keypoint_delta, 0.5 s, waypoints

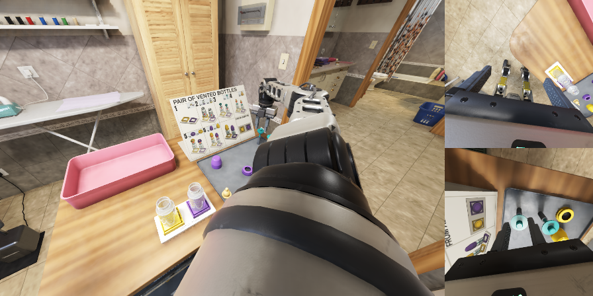R 202 397 667, 0 100 0, 83 0 -55, 37. L -341 203 40, 0 100 0, 45 0 89, 110. Base. Head -63 39. Camera 507, 0 62 78, 100 0 0

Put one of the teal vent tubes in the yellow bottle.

R501502500530500480468501520 L500500500 B500500500
